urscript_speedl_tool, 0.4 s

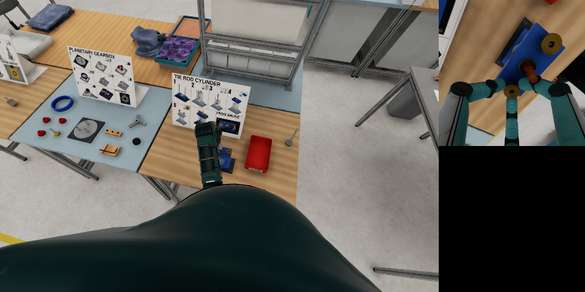R -36 760 427, 0 100 0, -16 0 -99, 24, tips 0 -20 150, 18 10 150, -18 10 150. Base. Camera 1720, 0 87 50, 100 0 0

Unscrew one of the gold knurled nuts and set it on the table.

speedl(in_tool([-0.001, 0.000, 0.005, -0.02, 0.00, 1.75]), a=5)
rq_move(215)
set_thumb([0.000, 0.000, 0.000])
set_index([0.000, 0.000, 0.000])
set_middle([0.000, 0.000, 0.000])
set_base([0.000, 0.000, 0.000])
